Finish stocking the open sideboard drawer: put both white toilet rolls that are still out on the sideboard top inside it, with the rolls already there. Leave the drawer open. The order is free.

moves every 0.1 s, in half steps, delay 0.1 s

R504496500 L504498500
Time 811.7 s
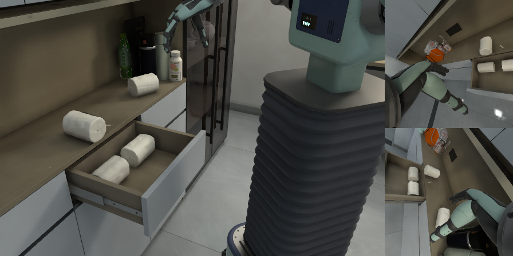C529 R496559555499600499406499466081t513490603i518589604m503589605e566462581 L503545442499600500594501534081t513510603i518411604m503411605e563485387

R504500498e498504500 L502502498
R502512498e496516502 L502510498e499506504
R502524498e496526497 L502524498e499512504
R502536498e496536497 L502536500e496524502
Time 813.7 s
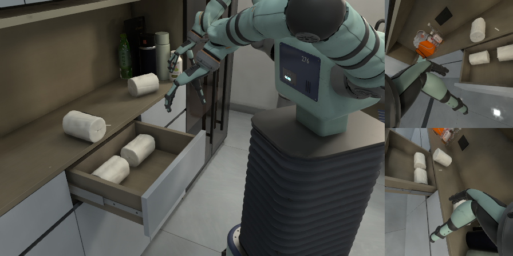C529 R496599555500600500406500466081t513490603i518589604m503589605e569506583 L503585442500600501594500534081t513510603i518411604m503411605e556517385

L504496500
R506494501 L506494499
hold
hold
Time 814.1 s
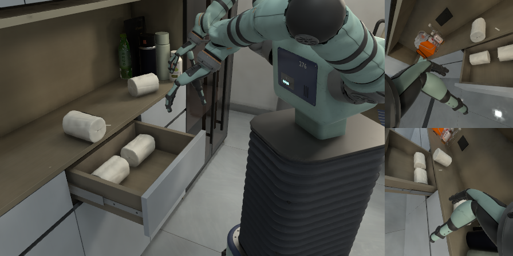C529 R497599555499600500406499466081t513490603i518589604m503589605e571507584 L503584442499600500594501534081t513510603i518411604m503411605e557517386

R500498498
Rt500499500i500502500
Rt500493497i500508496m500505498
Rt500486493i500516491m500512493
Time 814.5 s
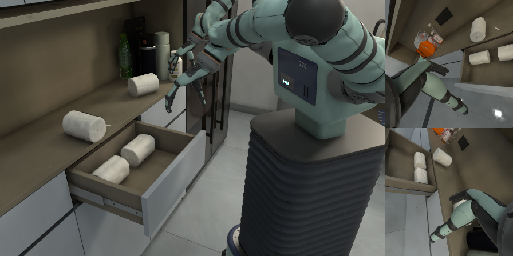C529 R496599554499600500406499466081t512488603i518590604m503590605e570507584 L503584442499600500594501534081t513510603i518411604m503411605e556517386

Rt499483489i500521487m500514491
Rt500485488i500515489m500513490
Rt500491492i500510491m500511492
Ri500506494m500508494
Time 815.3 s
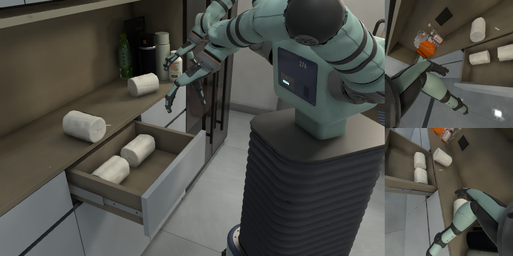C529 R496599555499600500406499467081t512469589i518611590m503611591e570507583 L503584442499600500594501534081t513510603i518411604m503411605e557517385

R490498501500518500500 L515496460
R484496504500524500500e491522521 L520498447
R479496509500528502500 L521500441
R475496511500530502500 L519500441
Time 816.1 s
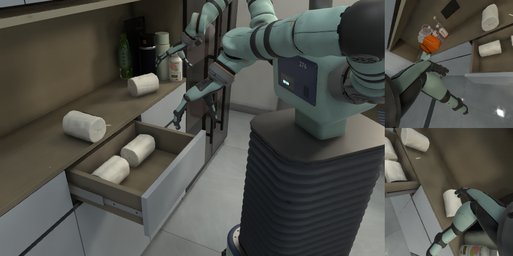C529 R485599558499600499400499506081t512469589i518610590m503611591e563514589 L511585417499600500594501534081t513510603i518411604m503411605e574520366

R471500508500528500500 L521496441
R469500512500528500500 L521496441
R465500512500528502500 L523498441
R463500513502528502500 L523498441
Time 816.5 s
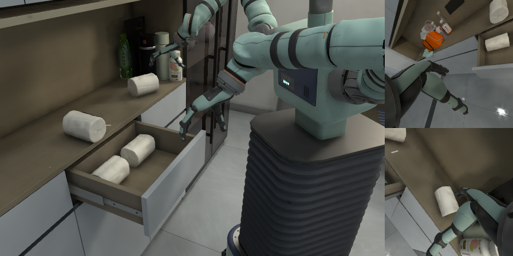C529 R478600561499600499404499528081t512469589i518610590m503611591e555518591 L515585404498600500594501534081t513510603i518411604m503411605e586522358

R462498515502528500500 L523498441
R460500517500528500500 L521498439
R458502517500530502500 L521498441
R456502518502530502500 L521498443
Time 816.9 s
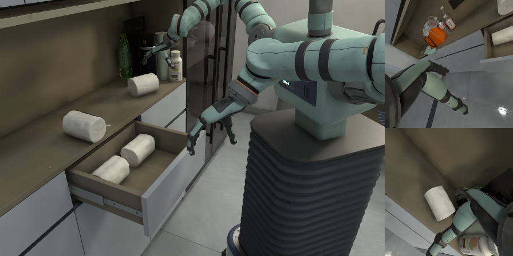C529 R468600565499600500413499549081t512469589i518610590m503611591e546527594 L519585391499600500594501534081t513510603i518411604m503411605e599526353

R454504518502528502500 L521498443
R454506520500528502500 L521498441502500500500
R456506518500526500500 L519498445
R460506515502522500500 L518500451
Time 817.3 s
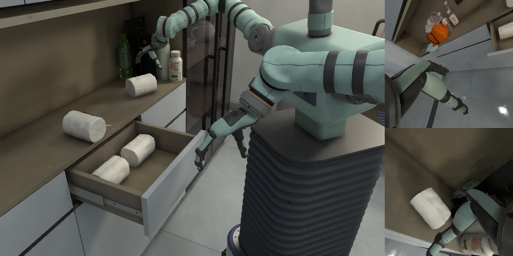C529 R458602569500600500426500567081t512469589i518610590m503611591e537542596 L523585378499600501594501534081t513510603i518411604m503411605e610530350

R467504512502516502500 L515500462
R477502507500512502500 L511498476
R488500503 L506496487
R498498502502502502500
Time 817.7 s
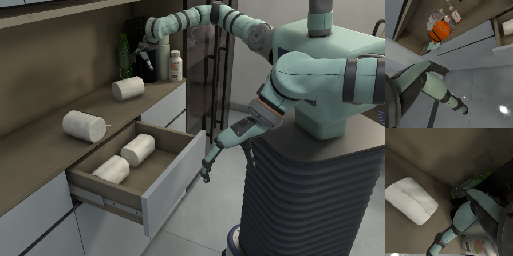C529 R452603571500600500432500574081t512469589i518610590m503611591e531550595 L525585372499600501594501534081t513510603i518411604m503411605e615532350

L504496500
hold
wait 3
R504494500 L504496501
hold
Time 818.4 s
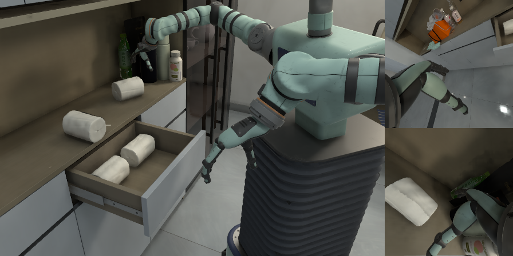C529 R452603571499600501433499574081t512469589i518610590m503611591e531550595 L525585372499600501594501534081t513510603i518411604m503411605e615532350

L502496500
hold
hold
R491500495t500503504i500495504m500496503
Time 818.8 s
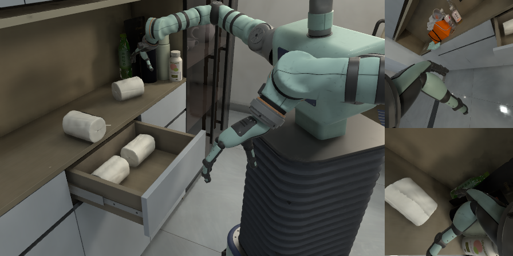C529 R452603571499600501433499574081t512469589i518610590m503611591e531550595 L525585372499600501594501534081t513510603i518411604m503411605e615532350

R480506488t500502503i500497502m500498501
R470514482500498500500t500509506i500493504m500496502
R463520476t500502502i500498502m500497503
R461528475t500505503i500494503m500497501
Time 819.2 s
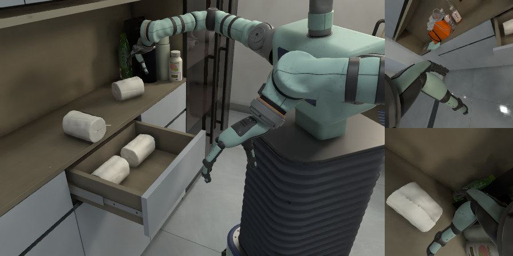C529 R445606568500600501432499573081t512475594i518604594m503607593e525558591 L525585372499600501594501534081t513510603i518411604m503411605e615532350

R463534476t500497498i500501500m500499501
R473542481t500501500i500497501m500498501
R482546484t500508504i500493503m500496502
R487542490t500499500i500500501m500501500
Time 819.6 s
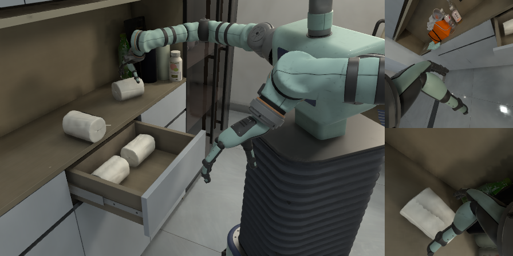C529 R438617563500600501432499573081t512478596i517599597m503604595e519568586 L525585372499600501594501534081t513510603i518411604m503411605e615532350

R491536491t500504502i500498501m500499500
R497526494500498500500t500494497i500506497m500502500
R500516496m500501500
R502506498
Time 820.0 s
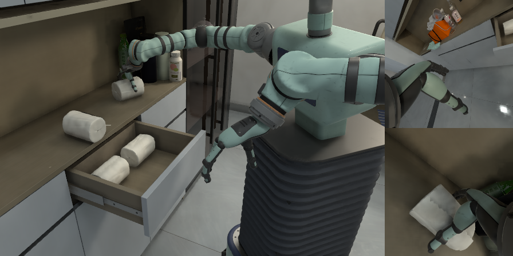C529 R436623562500600501431499573081t512475594i518604595m503605595e517572584 L525585372499600501594501534081t513510603i518411604m503411605e615532350

hold
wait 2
Rt500505503i500495504m500495504
hold
Ri500494504m500495504
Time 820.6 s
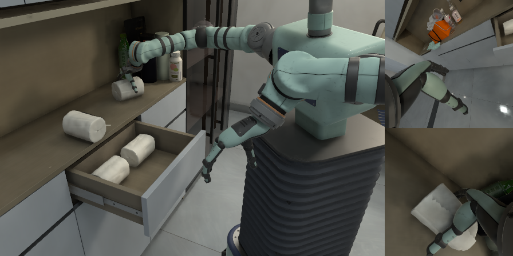C529 R437623562500600501431499573081t512475595i517603596m503604597e517572584 L525585372499600501594501534081t513510603i518411604m503411605e615532350

Rt500502502i500493504m500494504
Rt500501501m500494503
Rt500502501i500495503m500494503
Rt500503502i500496503m500495503
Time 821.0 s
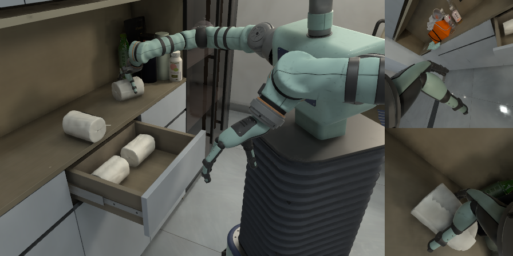C529 R437623562500600501431499573081t512479597i517596600m503597601e517572584 L525585372499600501594501534081t513510603i518411604m503411605e615532350

Rt500504503i500496503m500495503
Rt500504502i500494503m500495502
Rt500504502i500493503m500495502
Rt500506503i500494502m500495501
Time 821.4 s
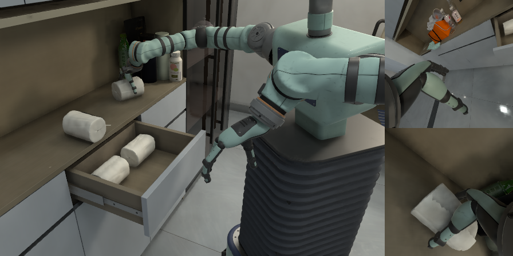C529 R437623562500600501431499573081t512483600i517590604m503591605e517572584 L525585372499600501594501534081t513510603i518411604m503411605e615532350

Rt500504502
Rt500506503i500495501m500495500
Rt501506502i500495500m500495500
Ri500495500m500495500
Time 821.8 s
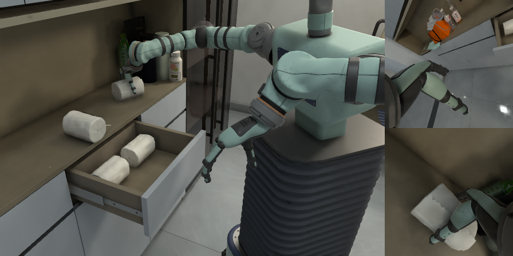C529 R437623562500600501431499573081t512488603i517584606m504585605e517572584 L525585372499600501594501534081t513510603i518411604m503411605e615532350

Ri500496500m500495500
Rt500507501i500496500m500495500
Rt500508501i500495500m500495500
Rt500508501m500495500
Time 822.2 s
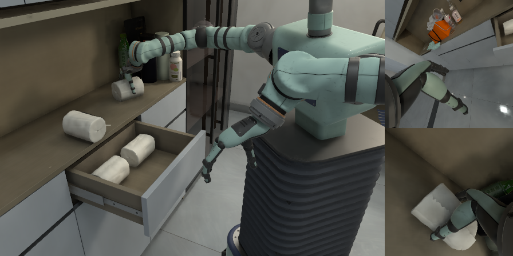C529 R437623562500600501431499573070t513496604i517577605m504578605e517572584 L525585372499600501594501534081t513510603i518411604m503411605e615532350

Rt500507500i501495500m500495500
Rt500506500i501495500m500495500
Rt500502500i500495500m500495500
Ri500495500m500495500
Ri500495500m500495500
R506480497i500495500m500495500
R509460493i500495500m500495500
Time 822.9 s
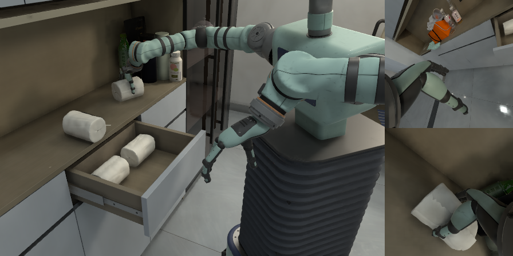C529 R437623561500600501431499573063t513497604i518572605m504574606e517571584 L525585372499600501594501534081t513510603i518411604m503411605e615532350

R519450477500500502500i500495500m500495499
R530448462500498502500i500495500m500495499
R538458447500494500500i500495500m500495500
R544476432498492496500i500495500m500495500
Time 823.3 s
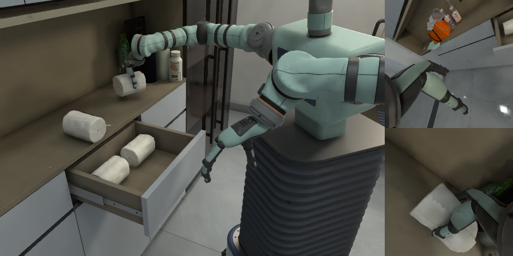C529 R441613555498600501431498572061t513497604i518569605m504571605e518567585 L525585372499600501594501534081t513510603i518411604m503411605e615532350

R546488430498490496500i500495500m500495500
R546492432498490496500i500495500m500494500
R548492432498490496500i500495500
R548488430498488496500i500495500m500494500
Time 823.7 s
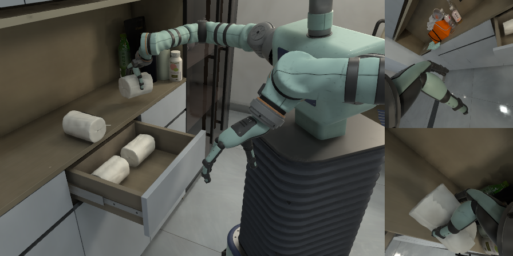C529 R451611540500600499425500567058t513497604i518567605m504568606e516567583 L525585372499600501594501534081t513510603i518411604m503411605e615532350

R546488428498488496500i500495500m500494499
R541492426498488496500i500494500m500493499
R541494424498488496500m500493499
R541498424498490496500i500493499
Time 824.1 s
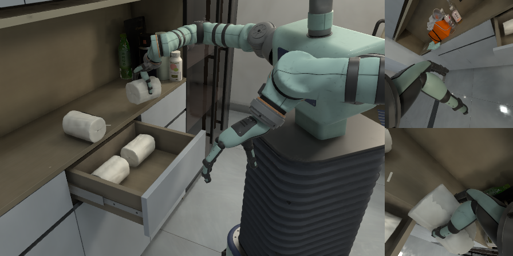C529 R460610524502600498420503559055t513497604i518564606m504565606e511567577 L525585372499600501594501534081t513510603i518411604m503411605e615532350

R541500424497490494500i500498499m500494499
R541500424497488494500m500494499
R539502427496488497500m500494500
R535506427496490497500t500505501m500498499
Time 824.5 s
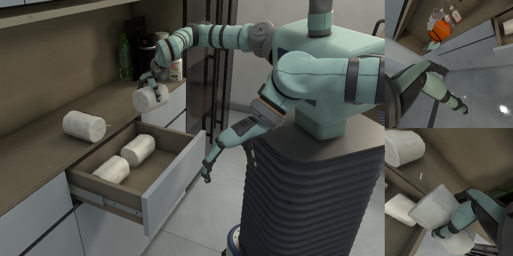C529 R469610506505600497415506552054t513496604i518564605m504562606e504568567 L525585372499600501594501534081t513510603i518411604m503411605e615532350

R533514427498490496500t500513501i500493499m500496498e473504443
R533522427497490494500t500521501i500488498m500493497
R532532436497490494500t500524500i500486497m500491497
R530544446498492496500t500521500
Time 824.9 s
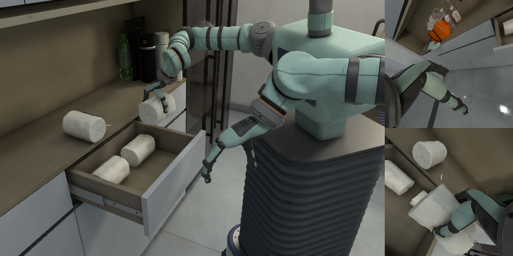C529 R476615490509600496412510546046t513503605i518561605m504561605e499570555 L525585372499600501594501534081t513510603i518411604m503411605e615532350

R524552465t501519499i500489498m500491498
R514552482498498498500t501517498i500489498m500491498
R507540491t501517498i500489498m500491498
R505524495t501518497i499488497m500490498e507534495
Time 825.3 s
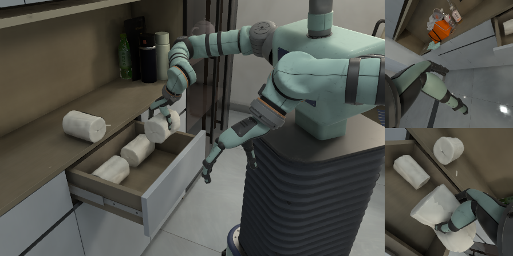C529 R480627483511599495410512543036t513509605i518557605m504558605e499578549 L525585372499600501594501534081t513510603i518411604m503411605e616532350

R504512498498500500500t501518497i499487497m500488498
Rt501518497i499487497m500488497
Rt501518497i500487497m500488497
Rt500519497i500487497m500488497
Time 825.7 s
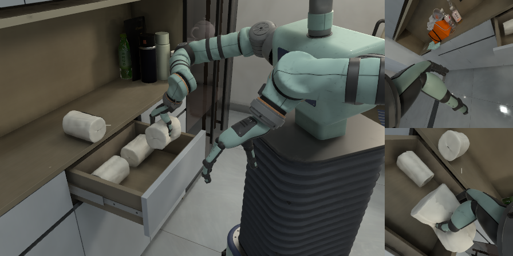C529 R480630482511599495410512543029t514512604i517552604m504555606e500581549 L525585372499600501594501534081t513510603i518411604m503411605e616532350

Ri500488496
Rt501520496i500487496m500489496
Rm500489496
R500494504t501520496i500487496m500489496
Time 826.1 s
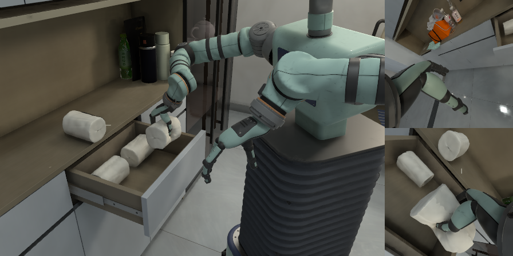C529 R480630482511599495410512543025t513513604i517550605m504552606e500581549 L525585372499600501594501534081t513510603i518411604m503411605e616532350

Rt501520496m500489496
Ri499487495
Rt501520496m500489496
hold
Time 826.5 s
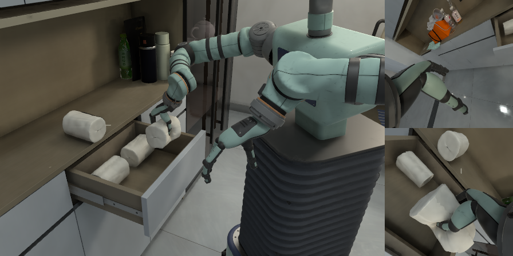C529 R480630482511599495410512543022t513515604i518549605m503550606e500581549 L525585372499600501594501534081t513510603i518411604m503411605e615532350

Ri500487496
Rt501520496
Rm501490496
Rt501521496i498487495m501489496
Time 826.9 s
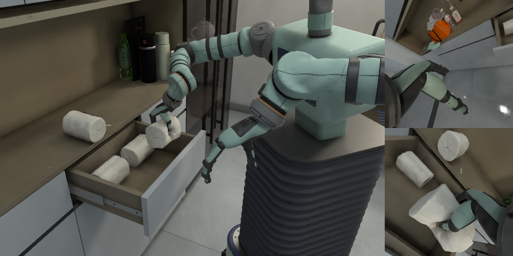C529 R480630482511599495410512543020t513515604i519547605m502548606e500581549 L525585372499600501594501534081t513510603i518411604m503411605e615532350

hold
Ri498487495
Rt501521495i500486495m502489495
hold
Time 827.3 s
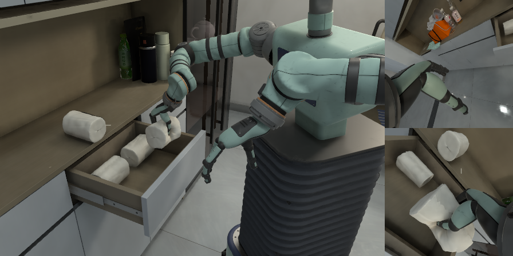C529 R480630482511599495410512543018t513517604i516547605m502547607e500581549 L525585372499600501594501534081t513510603i518411604m503411605e615532350

Rt501521495
Rm500489495
hold
Ri497488495m500488495
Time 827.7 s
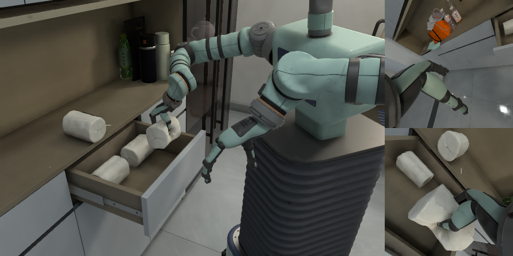C529 R480630482511599495410512543016t512517604i519544605m504547607e500581549 L525585372499600501594501534081t513510603i518411604m503411605e615532350

Rt502522495
hold
Ri499487494
Rt503522494i500486494m500487494
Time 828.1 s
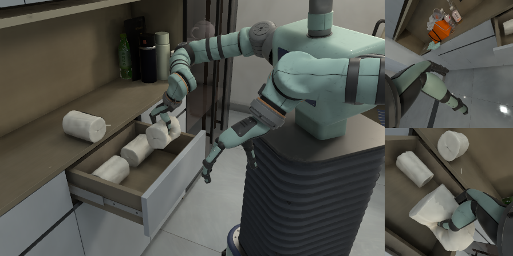C529 R480630482511599495410512543015t512518604i516545605m505546607e500581549 L525585372499600501594501534081t513510603i518411604m503411605e615532350

hold
hold
hold
hold
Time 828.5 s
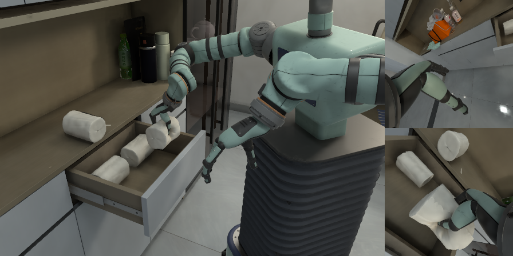C529 R480630482511599495410512543013t512518604i517543605m507546608e500581549 L525585372499600501594501534081t513510603i518411604m503411605e615532350

Rt502522495
Ri500487495
hold
hold
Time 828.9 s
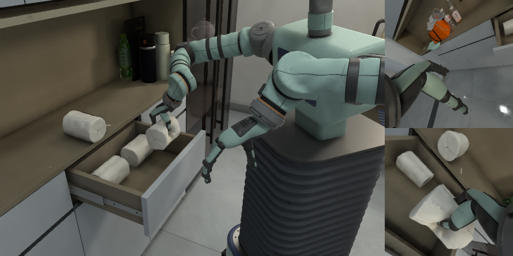C529 R480630482511599495410512543013t512518604i515542605m507545607e500581549 L525585372499600501594501534081t513510603i518411604m503411605e615532350

Rt502524494m498489494
hold
hold
Rm497490495
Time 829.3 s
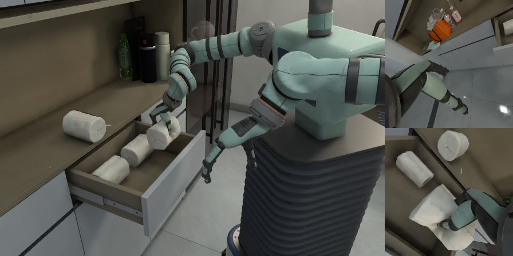C529 R480630482511599495410512543012t512517605i515540604m507542606e500581549 L525585372499600501594501534081t513510603i518411604m503411605e615532350

hold
hold
Ri502488495
Rm501488494
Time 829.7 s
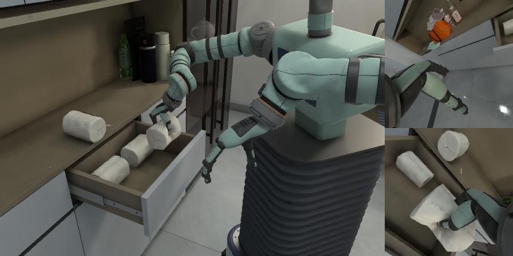C529 R480630482511599495410512543013t513517605i514541605m503543607e500581549 L525585372499600501594501534081t513510603i518411604m503411605e615532350

hold
R500500502i501486494
R500510502t501518496i502493497m502496496
R500522504t499505499i502513502m501510499
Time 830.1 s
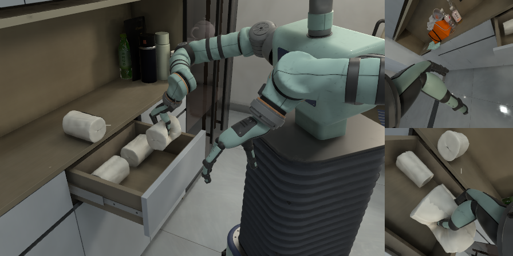C529 R480631482511599495410512543013t514517605i518542605m501544608e500582549 L525585372499600501594501534081t513510603i518411604m503411605e615532350

R500536502t499495500i500522501m501518499
R500544500500498500500t499494500i499522499m502518498
R502548500t499495499i499517496m502515496
R502548502t499496499i500510498m502512496
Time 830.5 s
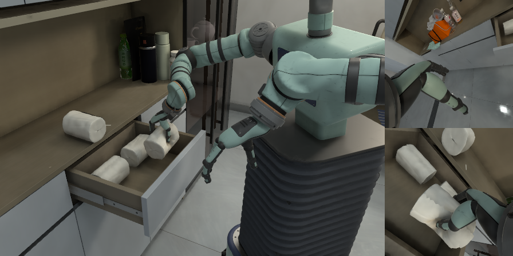C529 R479640482511599495410512542039t513512605i518564606m503563607e502589549 L525585372499600501594501534081t513510603i518411604m503411605e615532350

R502550502i500502500m501508497
R504552500t500499500
R502546500t500501500m500498501
R500538502t501506500i500497500m499499502
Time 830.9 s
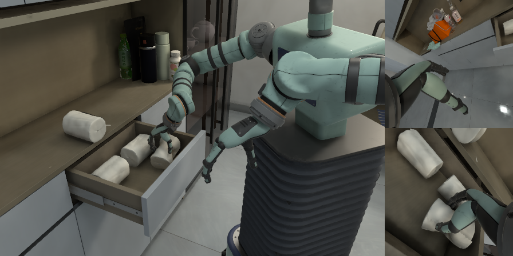C529 R479651482511599495410512542050t512508604i517570605m504573603e505595548 L525585372499600501594501534081t513510603i518411604m503411605e615532350

R500532504500500498500t501513499i500493499m499497501
R502524504t501520498i500489499m499496500
R502516504i500490499m500495500
Rt501512499i500493500m500496500
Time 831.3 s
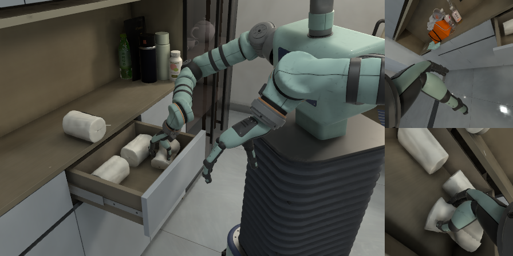C529 R479657482512599495410513542037t513517604i518564605m503569604e506598548 L526585371499600501594501534081t513510603i518411604m503411605e615532350

Rt500506499i500496500
Rt500504500i500497500
Rt499502500i500498500
Rt499502500m500499500
